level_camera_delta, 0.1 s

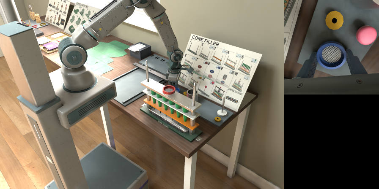R 127 804 1159, 0 100 0, -30 0 -95, 56. Base. Camera 832, -4 58 81, 100 7 0

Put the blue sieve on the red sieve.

R500497500500500500490 B500500500
